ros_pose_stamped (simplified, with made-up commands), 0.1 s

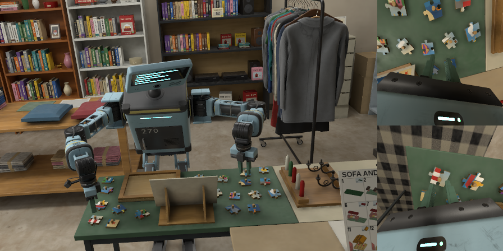R 670 -251 69, -1 0 -100, -93 -37 1, 26. L 550 423 145, -7 5 -100, 51 86 0, 26. Base. Camera 1976 233 962, -93 -3 -38, -1 100 -6
right_pose: {position: {x: 0.6696, y: -0.2506, z: 0.0689}, orientation: {x: 0.827, y: -0.563, z: -0.002, w: 0.003}}
right_gripper: {position: 0.0262}
left_pose: {position: {x: 0.5499, y: 0.4234, z: 0.1450}, orientation: {x: -0.263, y: -0.964, z: -0.013, w: 0.042}}
left_gripper: {position: 0.0264}
base: {forward: 0.0000, left: 0.0000, turn_left: 0.000}

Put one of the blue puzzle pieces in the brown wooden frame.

right_pose: {position: {x: 0.6697, y: -0.2507, z: 0.0692}, orientation: {x: 0.827, y: -0.562, z: -0.003, w: 0.003}}
left_pose: {position: {x: 0.5637, y: 0.4177, z: 0.1366}, orientation: {x: -0.117, y: -0.992, z: -0.010, w: 0.046}}
base: {forward: -0.0001, left: 0.0002, turn_left: 0.000}
